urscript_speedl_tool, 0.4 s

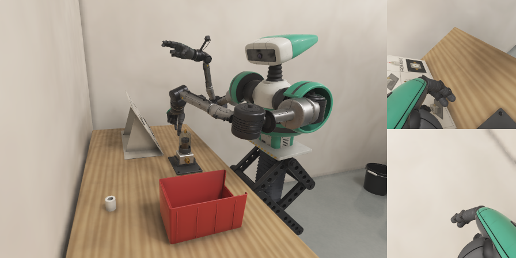R -101 -8 1188, -44 6 -90, -85 -36 39, 96, tips 15 -12 123, 23 106 124, 6 106 125, -10 40 66, -21 39 60. L -54 359 1004, 1 100 -1, 19 -1 -98, 65, tips 9 -8 124, 24 -87 125, 6 -87 125, -10 -40 66, -22 -39 59. Base. Camera 511, 1 33 94, 100 -4 0

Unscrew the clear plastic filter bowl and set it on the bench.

speedl(in_tool([0.000, 0.000, 0.000, 0.00, 0.00, 0.00]), a=5) # right
rq_move(0) # right
set_thumb([0.000, 0.000, 0.000]) # right
set_index([0.000, 0.000, 0.000]) # right
set_middle([0.000, 0.000, 0.000]) # right
set_ring([0.000, 0.000, 0.000]) # right
set_little([0.000, 0.000, 0.000]) # right
speedl(in_tool([0.010, 0.040, 0.000, 0.00, -0.02, 0.48]), a=5) # left
rq_move(54) # left
set_thumb([0.013, 0.001, 0.001]) # left
set_index([0.000, 0.000, 0.000]) # left
set_middle([0.000, 0.000, 0.000]) # left
set_ring([0.000, 0.000, 0.000]) # left
set_little([0.000, 0.000, 0.000]) # left
set_base([0.000, 0.000, 0.002])
